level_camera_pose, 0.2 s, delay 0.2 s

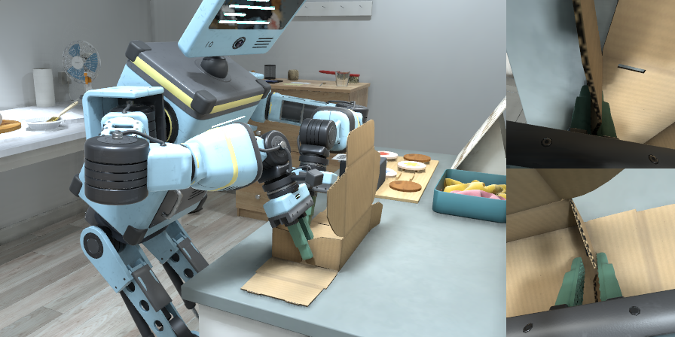R 110 413 899, 40 89 -21, -46 0 -89, 17. L 121 429 1091, -15 94 -31, 89 0 -46, 3. Base. Camera 447, 0 27 96, 100 -1 0
R528603475540589479454500411017 L530607523485594469589500454003 B500500500

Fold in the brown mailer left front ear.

R528603475540589479454500411014 L530608523484594469589500454000
